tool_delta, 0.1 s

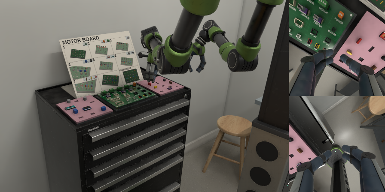R 301 505 1448, 0 100 0, 97 0 25, 26, tips 0 -22 145, 12 21 147, -12 21 147. L 58 512 1300, -4 99 -11, 41 12 91, 17, tips 0 17 145, 12 -17 147, -12 -15 146. Base. Camera 593, 1 43 91, 100 -3 0

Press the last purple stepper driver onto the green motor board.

R500500500500500500499t500500500i500501500m500500500 L441546497501501500501t500501500i500499500m500499500 B500500500
